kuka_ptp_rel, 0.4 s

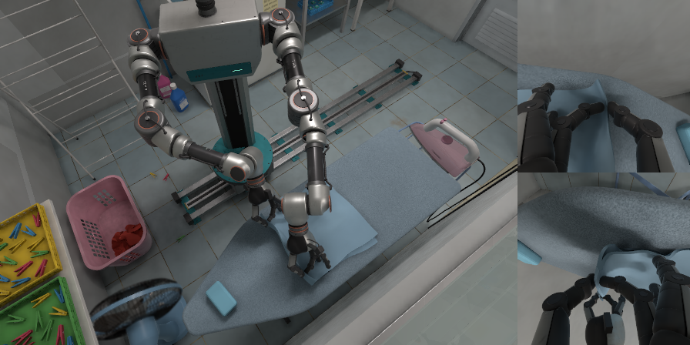R joints 85 -1 -90 59 -128 61 121, 735 104 950, 64 14 -75, -51 81 -29, 0, tips 0 -16 144, 23 77 145, 0 1 139, -23 78 145. L joints 84 7 -93 16 -101 40 -48, 921 194 949, 70 3 -72, 33 -90 29, 1, tips 0 12 143, 23 -78 145, 0 -6 141, -23 -77 145. Torso joints 697. Base. Camera 1064 89 1913, -48 1 -88, 13 99 -7

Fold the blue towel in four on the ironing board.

R: PTP_REL {A1 -0.05, A2 0.12, A3 0.03, A4 -0.02, A5 0.05, A6 -0.11, A7 -0.10}
L: PTP_REL {A1 -0.10, A2 -0.48, A3 0.20, A4 -0.86, A5 0.18, A6 -0.05, A7 -0.58}
L: GRIP(0.0)
